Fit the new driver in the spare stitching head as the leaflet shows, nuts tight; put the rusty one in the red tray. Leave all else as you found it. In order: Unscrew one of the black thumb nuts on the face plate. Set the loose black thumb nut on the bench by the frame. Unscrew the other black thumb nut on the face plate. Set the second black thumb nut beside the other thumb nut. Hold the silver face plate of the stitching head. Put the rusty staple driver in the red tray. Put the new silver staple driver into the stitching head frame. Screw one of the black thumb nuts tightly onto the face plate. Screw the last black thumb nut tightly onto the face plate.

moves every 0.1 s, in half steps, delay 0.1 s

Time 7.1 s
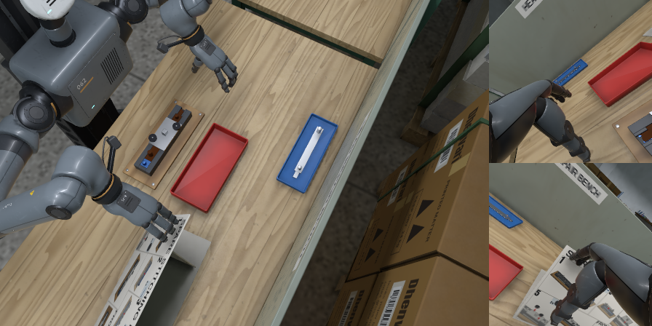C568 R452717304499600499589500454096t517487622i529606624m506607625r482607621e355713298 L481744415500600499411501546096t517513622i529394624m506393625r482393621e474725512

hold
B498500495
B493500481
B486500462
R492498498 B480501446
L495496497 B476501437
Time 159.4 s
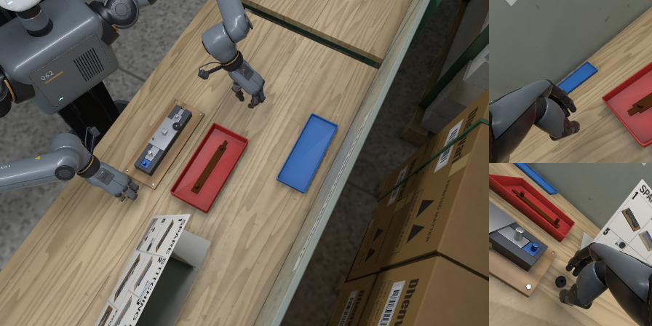C568 R419774337499600500589501454038t516519623i526574624m506574624r487540566e317711314 L508752402500600500411501546018t517470624i525437624m506436625r487460567e469705502

R507530504
R501520503
R500510500
R500502500
hold
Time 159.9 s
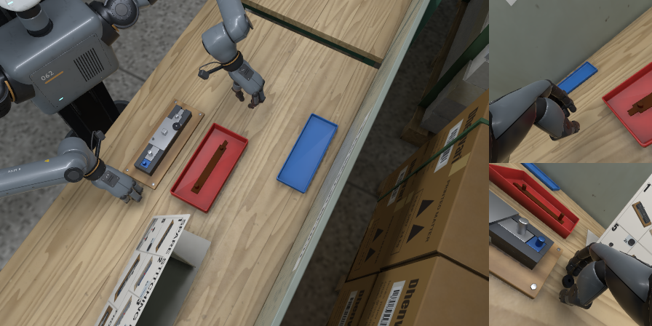C568 R420779337499600499589501454038t516519623i526574624m506574624r487540566e319713313 L508752402500600500411501546018t517470624i525437624m506436625r487460567e469705502

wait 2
Rt500502500i500498500m500498500
Rt500508500i499492500m500492500
Rt500511500i499489500m500488500
Rt500511500i499489500m500488500
Rt500510500i499493500m500495500
Rt500498500i500499500m500500499
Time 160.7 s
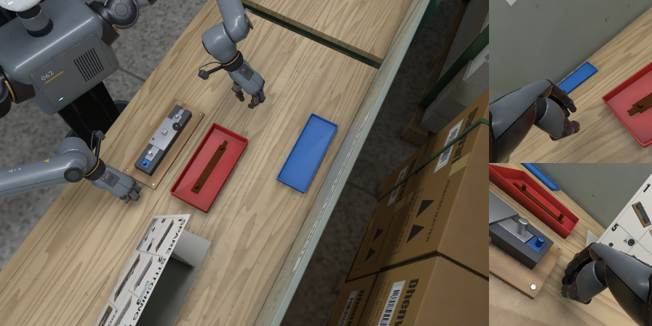C568 R420779337499600499589501454018t516529624i525563625m506563625r487540566e319713313 L508752402500600500411501546018t517470624i525437624m506436625r487460567e469705502

Rt501506498i500497499m500497498r500500499
Rt502514495i499493497m500493496r500500497
Rt502513496i500494498m500494498
Rt501513496i499492498m500492498r500500497
R500496500r500500497
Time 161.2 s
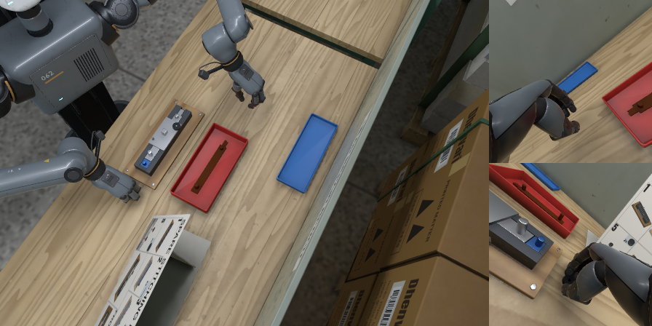C568 R420779337499600499589501454016t517530623i525563625m506562624r487540563e319713313 L508752402500600500411501546018t517470624i525437624m506436625r487460567e469705502

R500480500r500500497
R500460500r500500497
R500436500
R502422505t501514496r500501497
R510430528t502515496e517472502
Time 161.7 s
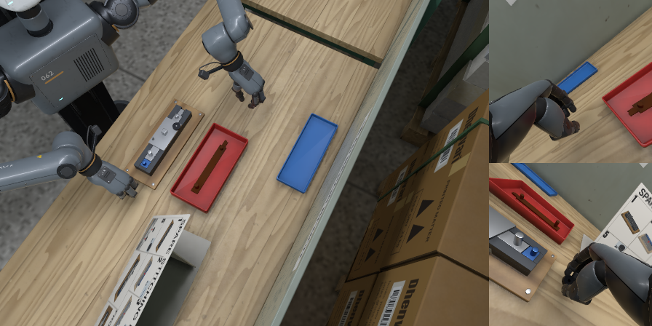C568 R420766337499600499589500454016t517530623i525562625m506561625r487540559e317709315 L508752402500600500411501546018t517470624i525437624m506436625r487460567e469705502

R521450554t502517495i499491497m500492496e548480494
R532474576t502518495m500491496r500501499e575488487
R539492589t502519494i499490497
R543500595m500491496r500501499
R543500595r500501499
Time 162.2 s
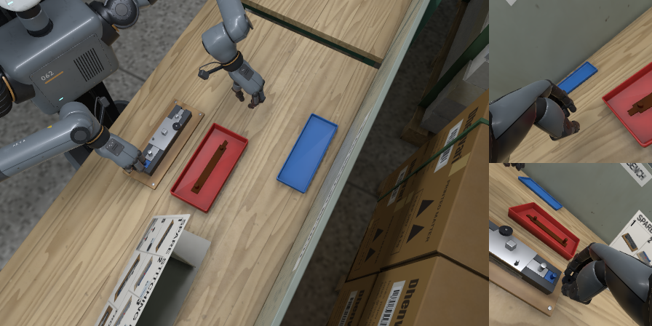C568 R429759357499600500589501454015t517530623i525562625m506561624r487542557e338706313 L508752402500600500411501546018t517470624i525437624m506436625r487460567e469705502

R541498594
R535500588
R525512561
R514522533
R505516512
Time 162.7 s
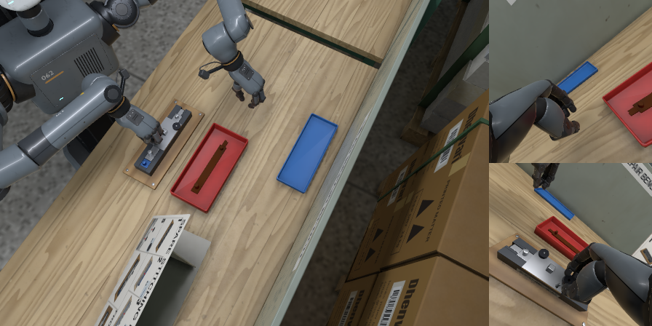C568 R437762376499600499589501454015t517530623i525562625m506561624r486543556e362705317 L508753402500600499411501546018t517470624i525437624m506436625r487460567e469705502

hold
R498500499
hold
hold
hold
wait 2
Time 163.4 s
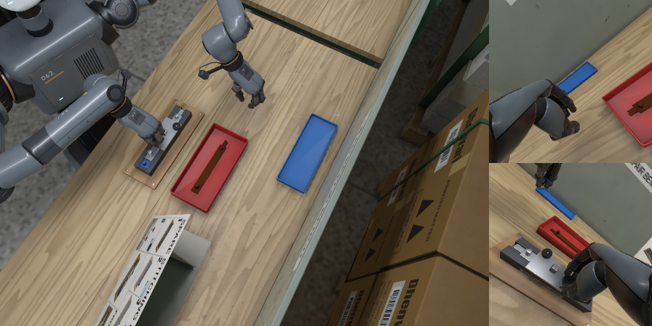C568 R437763376499600499589501454015t517530623i525562625m506561624r486543556e362706317 L508752402500600500411501546018t517470624i525437624m506436625r487460567e469705502

hold
R500504504
R498506508
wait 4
R500500500
hold
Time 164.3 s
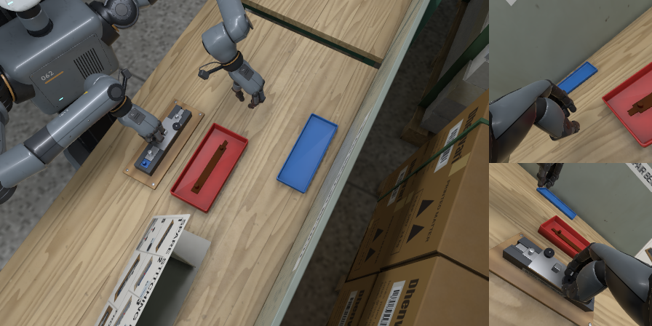C568 R437763378499600499589501454015t517530623i525562625m506561624r486543556e363706318 L508752402500600500411501546018t517470624i525437624m506436625r487460567e469705502

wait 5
R498502499
R498504499
R498508499
R498510499
R500498500
R499498497
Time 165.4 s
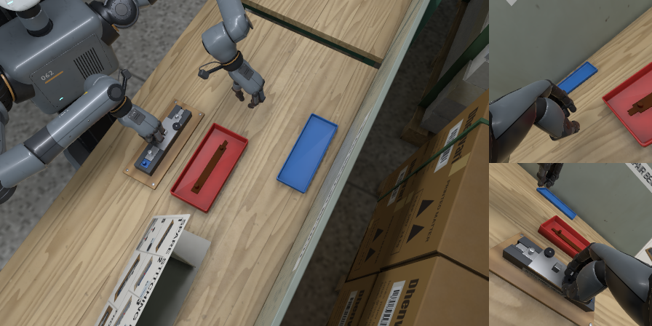C568 R437764378499600499589500454015t517530623i525562625m506561624r486543556e363706318 L508752402500600499411501546018t517470624i525437624m506436625r487460567e469705502

hold
hold
R499500502
hold
hold
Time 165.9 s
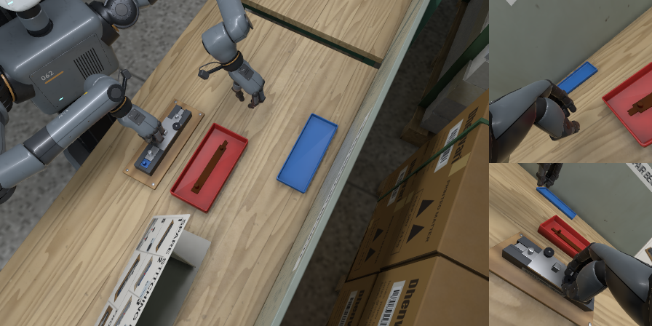C568 R437764377499600499589501454015t517530623i525562625m506561624r486543556e363706317 L508752402500600500411501546018t517470624i525437624m506436625r487460567e469705502

R500496500
R500492500
hold
hold
hold
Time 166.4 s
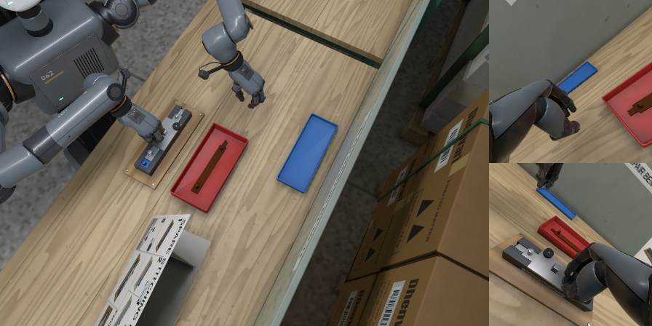C568 R437763377499600499589501454015t517530623i525562625m506561624r486543556e363706317 L508752402500600500411501546018t517470624i525437624m506436625r487460567e469705502

hold
Rt501518494i499489496m500492497
hold
hold
hold
R496498500
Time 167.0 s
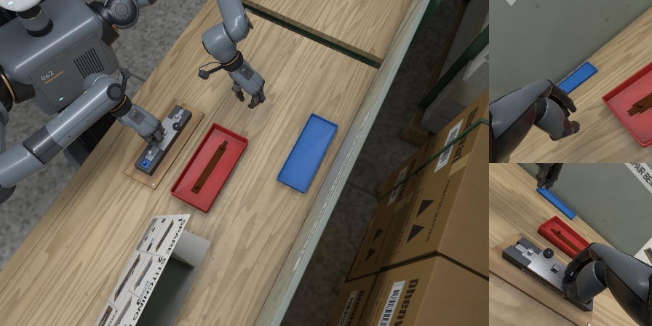C568 R437763377499600499589501454015t516530623i525562625m506561625r486543556e363706318 L508752402500600500411501546018t517470624i525437624m506436625r487460567e469705502

R494498499
R496500498
R500504500
R500508500
R500508500
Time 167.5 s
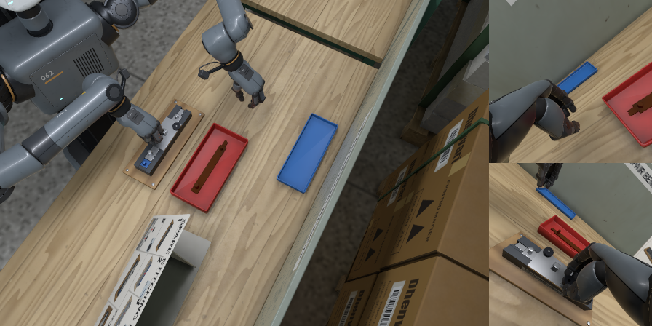C568 R436763377499600499589501454015t516530623i525562625m506561625r486543556e362706317 L508752402500600500411501546018t517470624i525437624m506436625r487460567e469705502

R500508500
R500510500
R500510500
R500508500
hold
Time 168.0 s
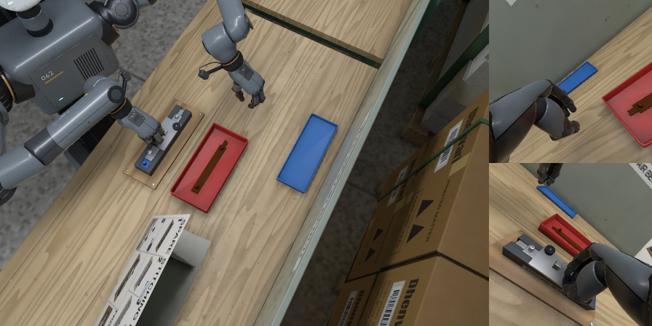C568 R436766377499600499589501454015t516530623i525562624m506561625r486543556e362707317 L508752402500600500411501546018t517470624i525437624m506436625r487460567e469705502

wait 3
Rt503518495i499490497
Rt501509498i500495499m500496499
R499496502t500500499i500501500m500501500
Rt500499500
R501498498t500499500i500501500m500501500
R502504479t500498500i500501500m500502500
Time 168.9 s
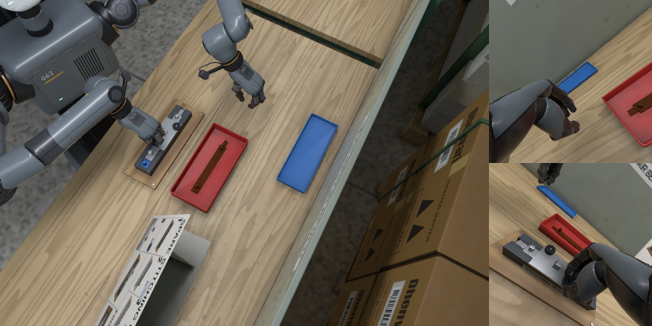C568 R436766377499600499589501454019t516528623i525564625m506563625r486543556e362707317 L508752402500600500411501546018t517470624i525437624m506436625r487460567e469705502

R505510457t500497500i500503500m500503500
R514508453t500492500i501510500m500510500r500498504
R525502466t501486500i501514500m500514500r500497506
R526500493t501489500i501512500m500513500r500498507
R520498517t501495500r500499506
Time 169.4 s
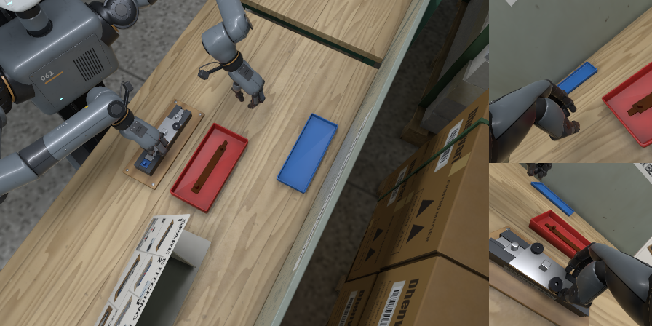C568 R440767368499600500589501454044t516515624i526576625m506575625r487540561e359709316 L508752401500600500411501546018t517470624i525437624m506436625r487460567e469705502

R511498522r500500504
R505498521r500500503
R505498521t507503501
R509498521t509505501
R516498517t511507501
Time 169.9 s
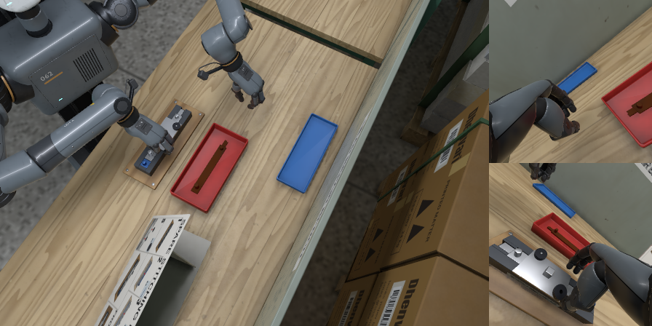C568 R441767373499600499589501455056t510507623i527580625m506580625r487540567e363709317 L508752401501600500411501546018t517470624i525437624m506436625r487460567e470705502

R522498514t512511500 L503502504
R523498517t510515500
R517500520t505517499 L503502499
R490500519t501512499
R462500512t496500500
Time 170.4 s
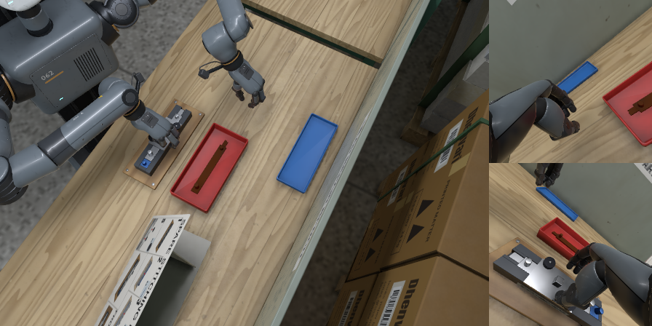C568 R445767378499600499589501454046t523518623i527580625m506580625r487540567e369708320 L508753402500600500411500546018t517470624i525437624m506436625r487460567e469705502

R453498477t494495501
R460496447t495494501 L496498498
R489498444
R516502461
R526504493
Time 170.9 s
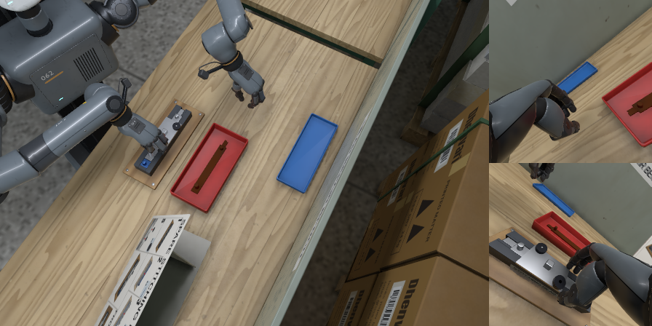C568 R438766369499600500589500454049t517514624i527580625m506580625r487540567e357708315 L508752401501600500411501546018t517470624i525437624m506436625r487460567e470705502

R522502518
R511500522 L501500503
R506498519
R506498519t507502500
R510498519t508504500
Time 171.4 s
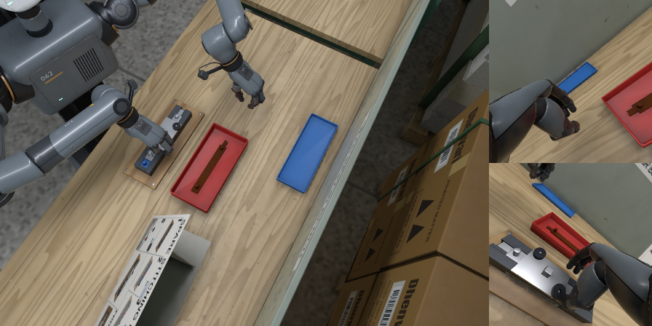C568 R441767372499600499589501454054t511510623i527580625m506580625r487540567e362708317 L508752401501600500411501546018t517470624i525437624m506436625r487460567e469705502

R516500517t510506500
R521500516t510510500
R522500518t509514500
R517500520t505516500
R491500518t502513500
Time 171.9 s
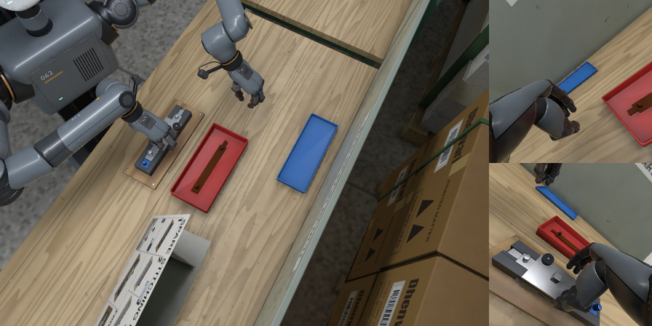C568 R445767377499600499589501454051t521512623i527580625m506580625r487540567e368709319 L508752402500600499411501546018t517470624i525437624m506436625r487460567e469705502

R466498509t497501500
R455496478t495496501
R460498447t495494500 L498498499
R489502444 L499500497
R515502463
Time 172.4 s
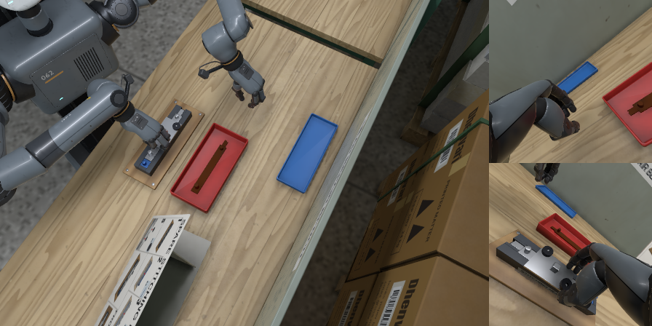C568 R437767372499600499589500454049t517515624i527580625m506580625r487540567e358708315 L508752402500600499411501546018t517470624i525437624m506436625r487460567e469705502

R525500495
R522500518
R511500522
R506498519t504501501
R508498520t507502501
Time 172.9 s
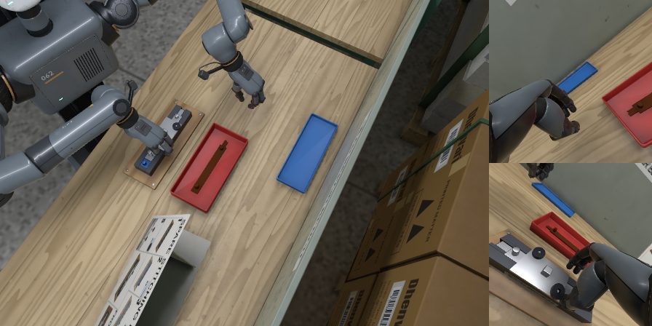C568 R441767371499600499589501454052t511511623i527580625m506580625r487540567e362708317 L508752401500600500411501546018t517470624i525437624m506436625r487460567e470705502

R512498520t508504501 L503500504
R517498516t509507501
R521498511t509511501
R522500514t508515500 L502502501
R517500518t504516499 L503502499
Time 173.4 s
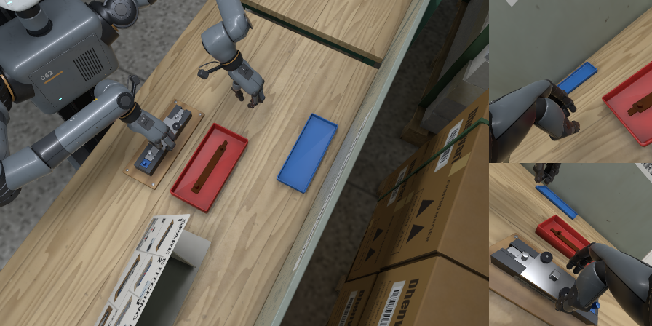C568 R444767376499600500589501454058t520506624i527580625m506580625r487540567e367709319 L508752402501600499411501546018t517470624i525437624m506436625r487460567e469705502

R492500519t501513499
R465500511t497500500
R458500478t495495500
R465500446
R491500443t497496500
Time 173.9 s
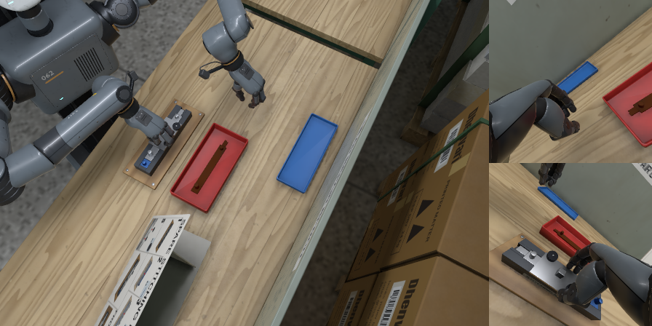C568 R439767375499600499589500454048t519515624i527580625m506580625r487540567e361708316 L508752402500600499411501546018t517470624i525437624m506436625r487460567e469705502

R516500461
R523500494
R518500521
R509498525
R504498522
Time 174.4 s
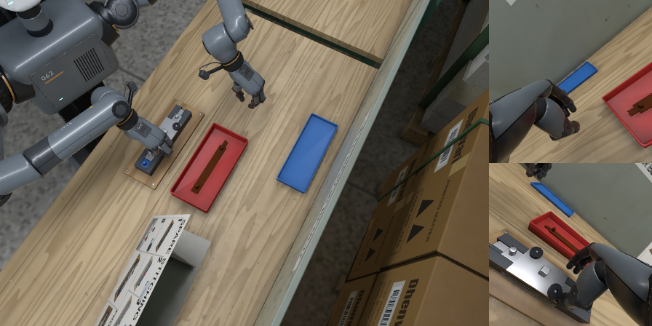C568 R441767370499600499589501454051t511512623i527580625m506580625r487540567e361708316 L508752402500600500411501546018t517470624i525437624m506436625r487460567e469705502

R508500520t508502501
R510500519t509504501
R516500517t511507501
R521500516t512511501
R522498518t510515500 L502502501
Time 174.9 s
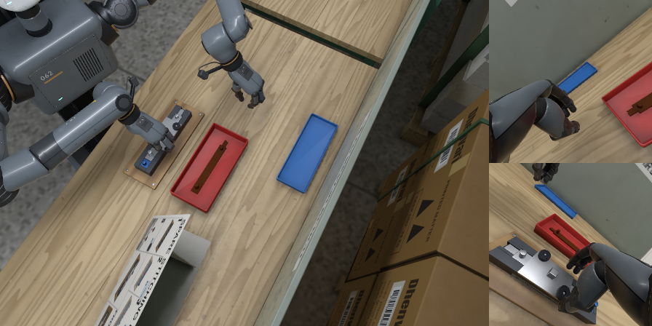C568 R443767375499600500589501455060t515503624i527580625m506580625r487540567e366709318 L508752402501600500411501546018t517470624i525437624m506436625r487460567e469705502

R517498520t506517499
R491500518t501512499
R464502508t496499500
R456502477t494495501
R459504449t495494501 L499498497
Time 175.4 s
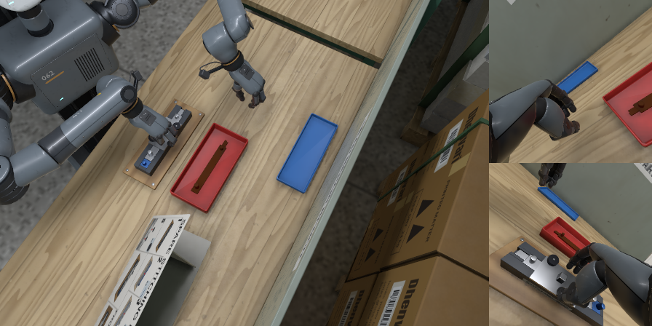C568 R441767378499600499589500454045t521518623i527580625m506580625r487540567e365708318 L508752402500600499411501546018t517470624i525437624m506436625r487460567e469705502

R474502459
R492500485t499499500 L499500497
L501500503
hold
R501500498
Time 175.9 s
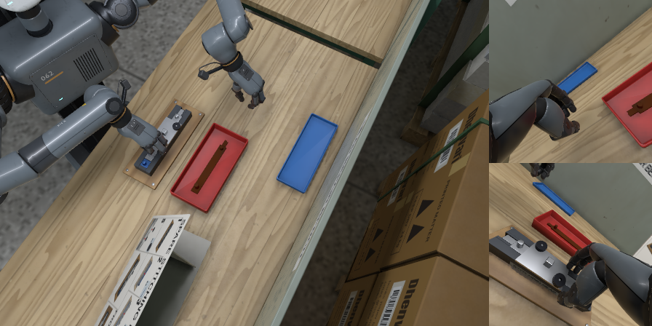C568 R436767372499600500589501454050t517514624i527580625m506580625r487540567e358708315 L508752402500600499411501546018t517470624i525437624m506436625r487460567e469705502

R512500486 L498500499
R522500480
R522500496
R517500518
R511498522
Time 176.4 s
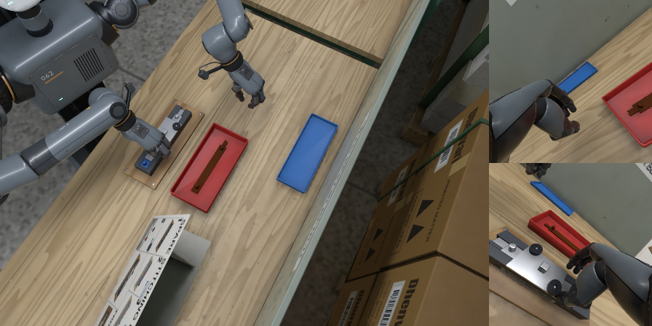C568 R440767370499600499589501454050t515513624i527580625m506580625r487540567e360709316 L508752402500600500411501546018t517470624i525437624m506436625r487460567e469705502

R508498520
R509498518t507502500
R511496517t508505500
R517496516t509508500
R519496515t509511500
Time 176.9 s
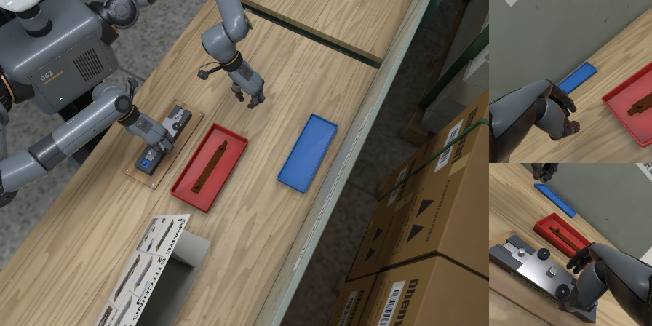C568 R442767374499600499589501455059t513505623i527580625m506580625r487540567e364709318 L508752401501600500411501546018t517470624i525437624m506436625r487460567e469705502

R522496518t507515500
R517498520t504516500
R491500518t501512499
R464500508t497499500
R456498477t495495501
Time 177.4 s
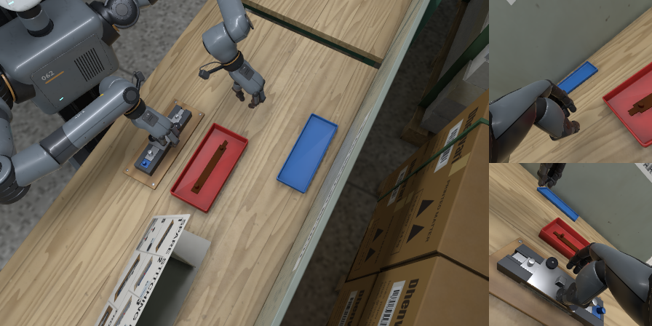C568 R443767379499600499589501454043t522520623i527580625m506580625r487540567e368708319 L508753402500600500411500546018t517470624i525437624m506436625r487460567e469705502

R465498447t496494501
R490500447 L499500497
R516502465 L501500498
R525502495
R519500519
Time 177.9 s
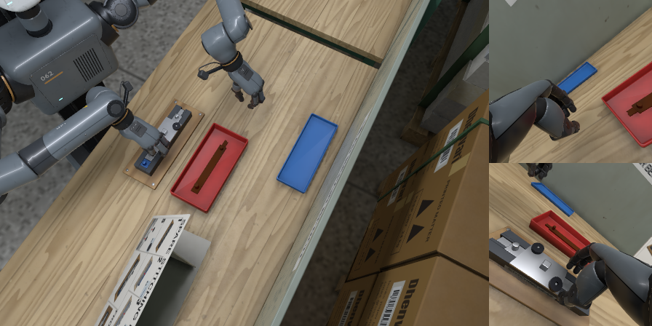C568 R440767369499600500589501454049t517514624i527580625m506580625r487540567e359709316 L508752401500600500411501546018t517470624i525437624m506436625r487460567e470705502

R510498524 L499500502
R507500522
R509498518t507503500
R513498518t508505500
R518498514t510508500 L503502504
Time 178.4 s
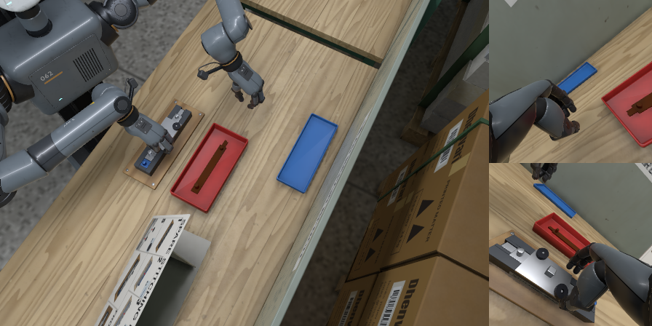C568 R441767373499600499589501454057t511506623i527580625m506580625r487540567e364709317 L508752401501600500411501546018t517470624i525437624m506436625r487460567e470705502

R519498510t510512500
R519498515t507515500
R515500519t503516500 L502502496
R491500518t500512499
R466500509t496500500
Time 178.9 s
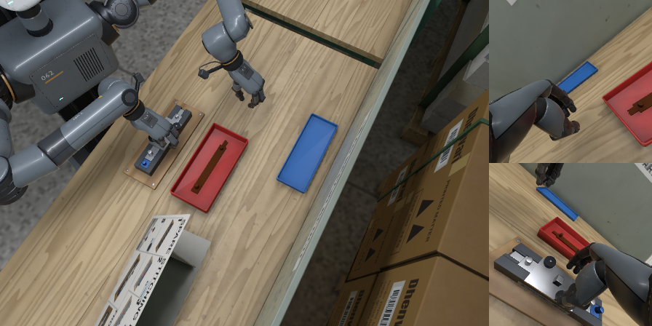C568 R445767377499600499589501454047t522516623i527580625m506580625r487540567e369709320 L508753402500600500411501546018t517470624i525437624m506436625r487460567e469705502

R458498478t495495501 L497496501
R466498448t496494501
R491500443t498496500 L499500497
R518502462 L501502498
R523502494
